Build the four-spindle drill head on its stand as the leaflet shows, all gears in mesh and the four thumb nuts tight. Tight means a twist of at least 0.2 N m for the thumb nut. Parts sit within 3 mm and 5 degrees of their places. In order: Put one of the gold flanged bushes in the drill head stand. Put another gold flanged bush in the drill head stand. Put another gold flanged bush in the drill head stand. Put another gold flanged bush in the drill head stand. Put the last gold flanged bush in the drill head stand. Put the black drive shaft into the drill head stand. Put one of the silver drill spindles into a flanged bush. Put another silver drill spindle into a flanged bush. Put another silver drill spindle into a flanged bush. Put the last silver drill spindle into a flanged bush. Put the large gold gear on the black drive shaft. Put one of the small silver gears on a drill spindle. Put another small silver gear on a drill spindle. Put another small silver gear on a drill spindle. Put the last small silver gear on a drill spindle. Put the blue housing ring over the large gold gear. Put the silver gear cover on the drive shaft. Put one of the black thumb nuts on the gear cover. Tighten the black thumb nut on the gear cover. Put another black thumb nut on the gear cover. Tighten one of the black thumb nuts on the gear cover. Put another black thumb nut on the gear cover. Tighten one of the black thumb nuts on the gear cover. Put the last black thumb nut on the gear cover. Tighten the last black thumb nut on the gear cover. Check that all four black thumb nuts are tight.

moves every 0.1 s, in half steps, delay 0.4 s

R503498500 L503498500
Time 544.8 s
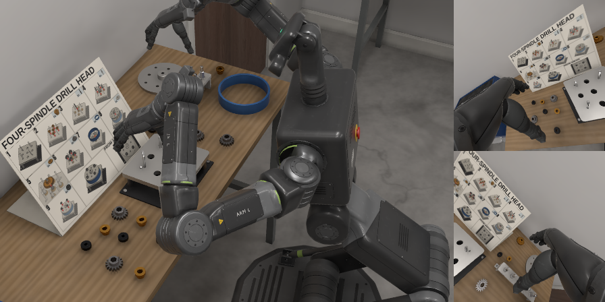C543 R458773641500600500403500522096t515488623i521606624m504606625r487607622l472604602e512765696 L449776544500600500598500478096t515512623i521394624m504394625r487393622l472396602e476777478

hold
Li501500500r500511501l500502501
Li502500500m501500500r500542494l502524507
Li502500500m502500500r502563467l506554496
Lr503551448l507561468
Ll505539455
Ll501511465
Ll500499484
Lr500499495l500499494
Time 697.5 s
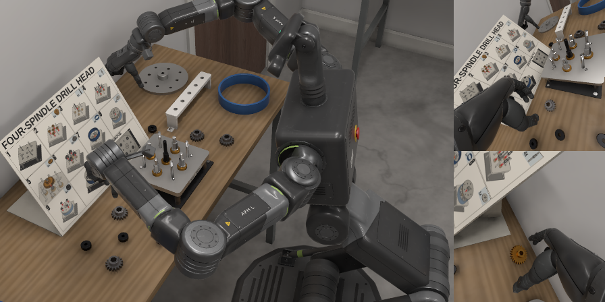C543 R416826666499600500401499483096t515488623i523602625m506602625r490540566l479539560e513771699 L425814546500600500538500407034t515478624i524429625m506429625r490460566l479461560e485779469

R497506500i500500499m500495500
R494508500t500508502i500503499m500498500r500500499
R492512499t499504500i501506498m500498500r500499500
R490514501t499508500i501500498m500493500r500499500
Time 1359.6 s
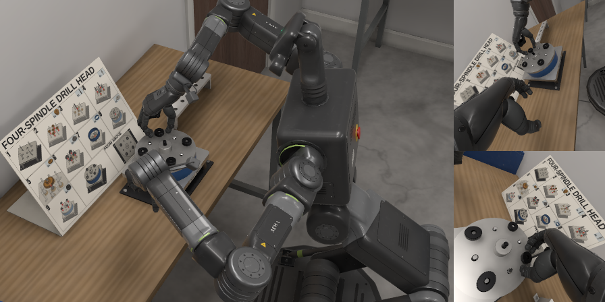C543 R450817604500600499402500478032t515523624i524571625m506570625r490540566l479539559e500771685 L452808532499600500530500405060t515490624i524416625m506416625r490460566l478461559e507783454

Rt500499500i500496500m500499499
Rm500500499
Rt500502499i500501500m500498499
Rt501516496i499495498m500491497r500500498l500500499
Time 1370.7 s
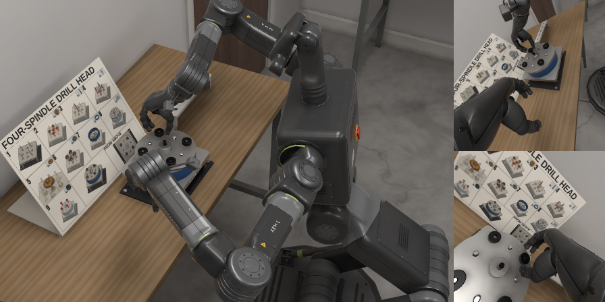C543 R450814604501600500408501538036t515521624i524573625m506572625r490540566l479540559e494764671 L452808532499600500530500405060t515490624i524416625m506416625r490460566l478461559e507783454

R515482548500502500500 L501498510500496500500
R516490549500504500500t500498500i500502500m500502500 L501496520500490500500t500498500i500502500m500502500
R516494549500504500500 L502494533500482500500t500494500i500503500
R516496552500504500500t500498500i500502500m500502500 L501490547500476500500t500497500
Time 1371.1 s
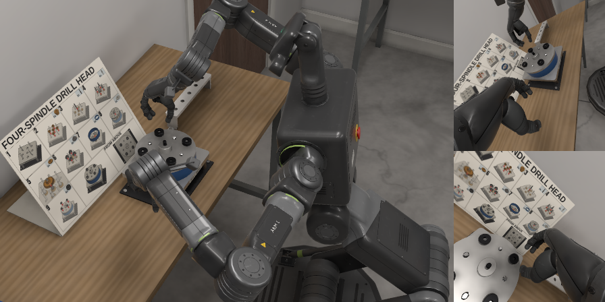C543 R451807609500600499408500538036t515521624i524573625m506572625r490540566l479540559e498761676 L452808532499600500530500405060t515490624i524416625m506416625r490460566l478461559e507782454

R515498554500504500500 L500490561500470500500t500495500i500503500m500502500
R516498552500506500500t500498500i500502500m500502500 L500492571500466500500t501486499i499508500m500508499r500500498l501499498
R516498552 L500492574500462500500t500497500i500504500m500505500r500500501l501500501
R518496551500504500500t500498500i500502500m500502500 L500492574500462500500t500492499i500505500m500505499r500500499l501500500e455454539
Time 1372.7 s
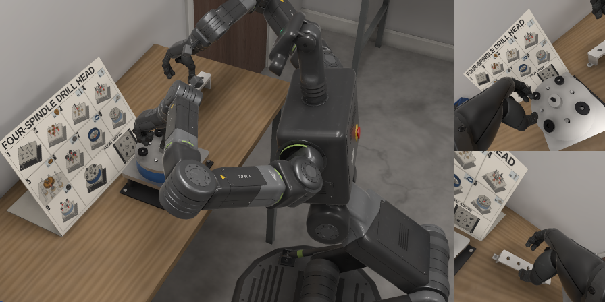C543 R463805651500600498413501549052t515513624i524580626m506580625r490540566l479540559e526768707 L450805580500600499592499460033t515476624i524428625m506428625r490460566l479461559e478753490

R514498544500504500500 L500520555500480500500e489496579
R510496536500504500500t500498500i499502500 L501528538
R508496525 L502530517
R506496513i500501500 L503524503
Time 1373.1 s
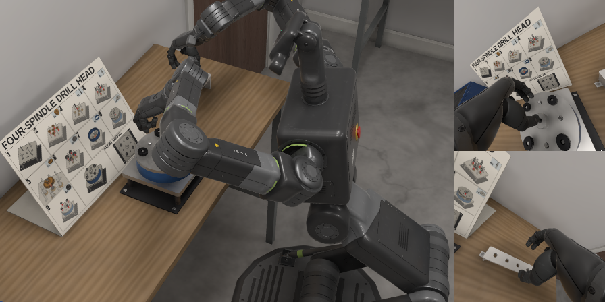C543 R466805662500600498415501552056t515511624i524582625m506583625r490540566l479540559e535771712 L449805595501600499599499487037t515479625i524427626m506428625r490460566l479461560e473745512

L503512497
hold
R502498499
hold
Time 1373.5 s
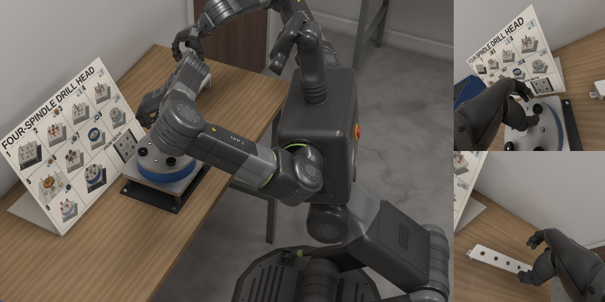C543 R468805671500600498416501554059t514509624i523584626m506584625r490540566l479540559e542773715 L449811604501600499600499496037t515479625i524427626m506428625r490460566l479461560e471746524

L500498497
hold
L499498496
R500496494 L499498493
hold
R500498494
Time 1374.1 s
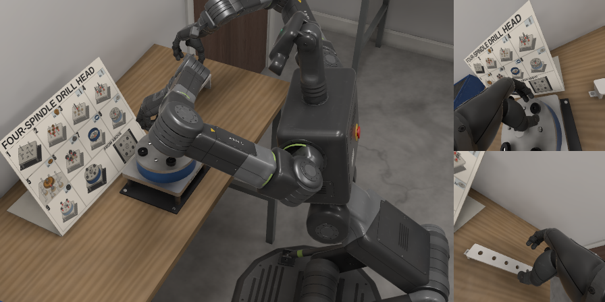C543 R468805672500600498416501554060t514509624i524584626m506584625r490540566l479540559e543774715 L449813604501600499600499495037t515479625i524427626m506428625r490460566l479461560e470747525

R502498496
hold
hold
hold
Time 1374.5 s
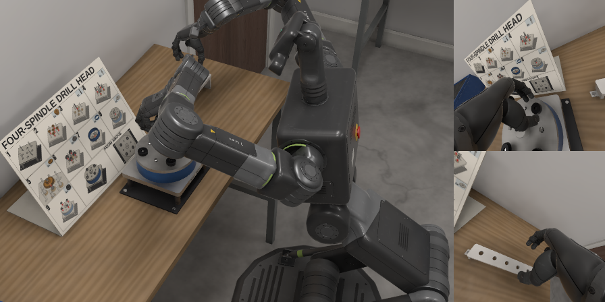C543 R468805671500600498416501554060t514509624i524584626m506584625r490540566l479540559e542774715 L449813603501600499600499495037t515479625i524427626m506428625r490460566l479461560e470747524

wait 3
L502502499
L503506497
L503510497
L503512497
L503512497
L503512497
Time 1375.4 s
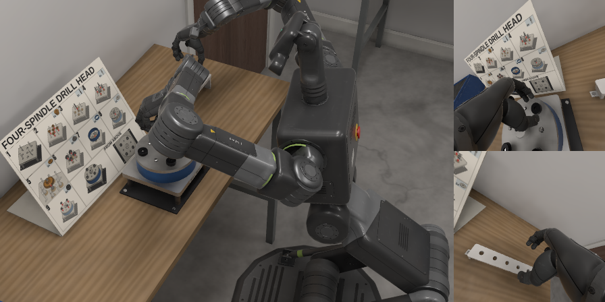C543 R468805671500600498416501554060t514509624i524584626m506584625r490540566l479540559e542774715 L449813603501600499600499495037t515479625i524427626m506428625r490460566l479461560e470747524

L503510497
L503508497
hold
hold
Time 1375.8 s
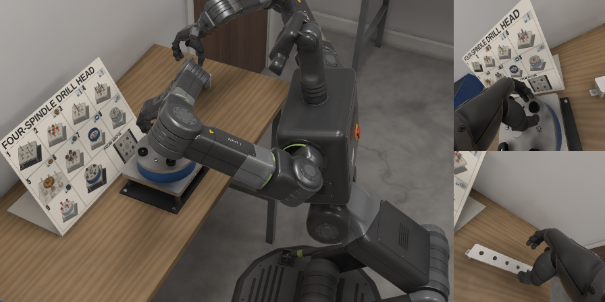C543 R468805671500600498416501554060t514509624i524584626m506584625r490540566l479540559e542774715 L449816603501600499600499495037t515479625i524427626m506428625r490460566l479461560e470748525

hold
L500498497t500494500i500506500m500505501
hold
Lt500494500i500507500m500505500
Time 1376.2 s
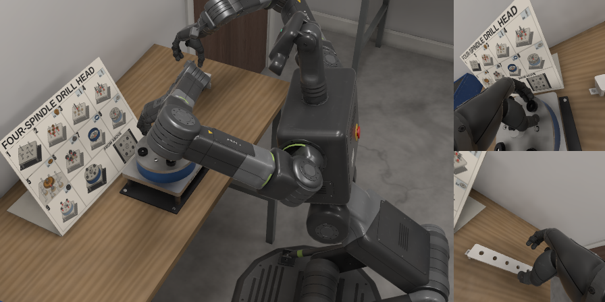C543 R468805671500600498416501554060t514509624i524584626m506584625r490540566l478540559e542774715 L449818603501600499600499495037t515479625i524427626m506428625r490460566l479461560e469749525

Lt500494500i500507500m500506500
Lt500495500i500506500m500506500
Lt500494500i500507500m500506500
Lt500498499i499503499m500502499
Lt502483495i498510497m500508497r500500498l500500498
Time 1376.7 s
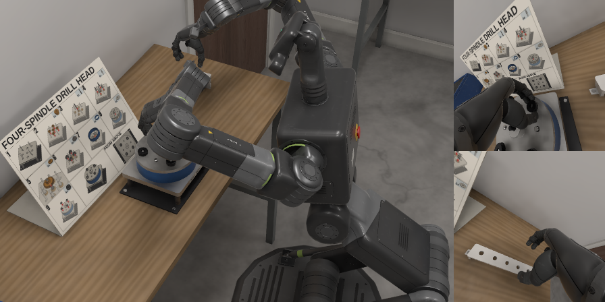C543 R468805671500600498416501554060t514509624i524584626m506584625r490540566l479540559e542774715 L449818603501600499600499495025t515473625i524434626m506433626r490460566l479461560e469749525

Lt504469487i497517493m499515493r500500497
Lt505461481i496522491m499519491r500500497l500500497
Lm499515493r500500497
Lm499513493r500500497l501499497
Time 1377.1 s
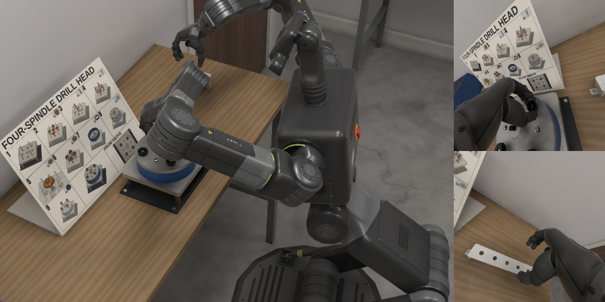C543 R468805671500600498416501554060t514509624i524584626m506584625r490540566l479540559e542774715 L449818603501600500600499495016t515469625i524439626m506439625r490460566l479461560e469749525

Li497524491m498510494r500500497
Lt510478489m499513493r500500497l501499498
Lr500500497l500500498
L516496513503508500500t509480489i496518492m500515493l500500498
